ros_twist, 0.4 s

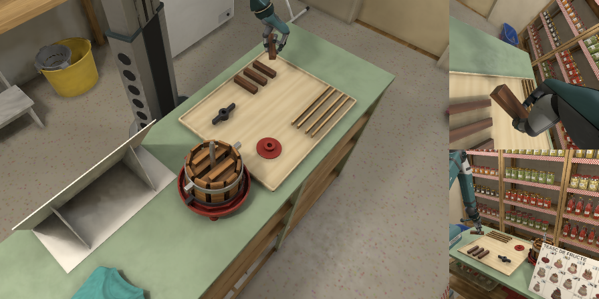R 488 -16 169, -5 -25 -97, 95 30 -13, 10, tips 16 29 124, 15 64 125, 7 45 63. Base. Camera 720 -993 992, -22 52 -83, 92 39 0

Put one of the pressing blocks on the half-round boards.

twist: {linear: {x: -0.007, y: -0.213, z: 0.072}, angular: {x: 0.39, y: 0.03, z: -1.20}}
gripper: {position: 0.000}
thumb: {thumb_x: 0.000, thumb_y: 0.000, thumb_z: 0.000}
index: {index_x: 0.000, index_y: 0.000, index_z: 0.000}
middle: {middle_x: 0.000, middle_y: 0.000, middle_z: 0.000}
cmd_vel: {linear: {x: 0.000, y: 0.000}, angular: {z: 0.000}}
